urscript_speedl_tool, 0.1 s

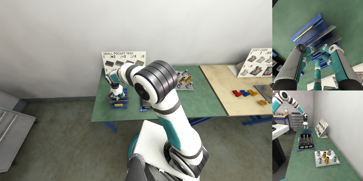R -156 717 393, 1 100 -1, -4 1 100, 28, tips 0 -22 147, 21 -7 147, 13 18 147, -13 18 147, -21 -7 147. Base. Camera 799, 0 85 53, 100 0 0

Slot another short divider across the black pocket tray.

speedl(in_tool([0.000, 0.000, 0.000, 0.00, 0.00, 0.00]), a=5)
rq_move(216)
set_thumb([0.000, 0.075, 0.008])
set_index([0.041, -0.010, 0.000])
set_middle([0.000, 0.000, 0.000])
set_ring([0.000, 0.000, 0.000])
set_little([-0.041, -0.009, 0.000])
set_base([0.000, 0.000, 0.00])
